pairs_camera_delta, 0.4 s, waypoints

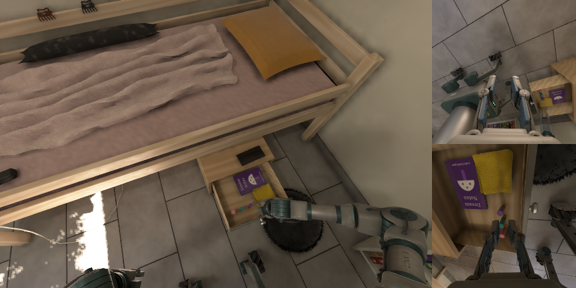R 212 300 887, -13 30 94, 33 91 -24, 18. L -236 412 555, 3 53 84, 9 -84 53, 30. Base. Head -20 62. Camera 1243, 0 -46 -89

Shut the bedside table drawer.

R: position x=+80 y=+39 z=-26 rotation rx=+5.1 ry=-5.1 rz=+3.1 grip=-17 | L: position x=+0 y=+0 z=+0 rotation rx=+0.0 ry=-0.1 rz=+0.0 | base forward=+0 left=+0 turn_left=+0.0
